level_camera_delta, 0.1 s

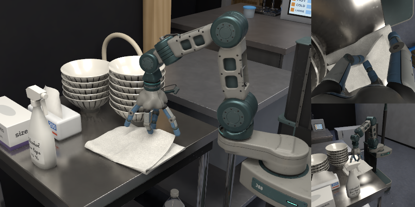R -7 692 1247, 0 100 0, -34 0 -94, 1, tips 0 -8 158, 97 0 156, 0 11 159, -97 0 156. Camera 1583, 0 43 90, 100 -1 0

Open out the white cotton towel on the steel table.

R500500500500500500499t500531478i500500500m500456464r500500500
